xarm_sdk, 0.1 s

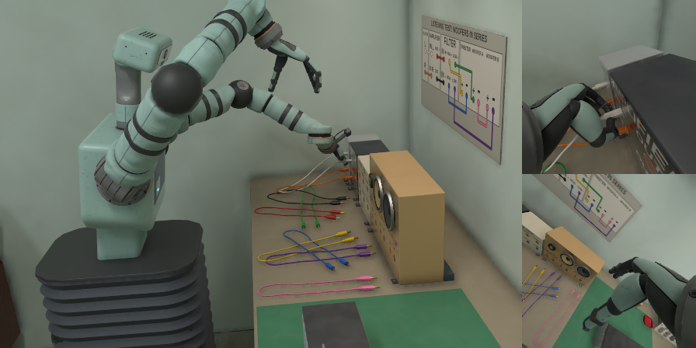R 457 -139 1305, -6 10 -99, 100 -7 -6, 81, tips 13 -10 103, 18 89 104, 3 90 105. L 659 485 901, 54 3 -84, 7 -100 0, 2, tips 12 -28 89, 15 -48 91, 6 -38 53. Base. Camera 378 -1438 1562, -1 94 -33, 100 -2 -9
right.set_servo_cartesian([456.9, -139.0, 1305.1, -176.4, -5.7, 85.8])
right.set_gripper_position(850)
right.move_thumb(12.6, -10.3, 103.3)
right.move_index(17.8, 89.0, 104.3)
right.move_middle(3.4, 89.6, 105.3)
left.set_servo_cartesian([659.4, 485.1, 901.5, 179.8, -32.9, 4.0])
left.set_gripper_position(22)
left.move_thumb(11.5, -28.0, 89.4)
left.move_index(15.4, -47.6, 91.4)
left.move_middle(5.7, -37.7, 52.7)
base.move(0.0, 0.0, 0.0)

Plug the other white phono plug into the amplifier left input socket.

right.set_servo_cartesian([457.0, -139.0, 1305.1, -176.4, -5.7, 85.8])
left.set_servo_cartesian([658.0, 481.9, 907.0, 179.8, -32.7, 3.9])
left.set_gripper_position(41)
left.move_thumb(11.5, -26.0, 89.4)
left.move_index(15.4, -49.6, 91.4)
left.move_middle(5.8, -37.6, 53.1)
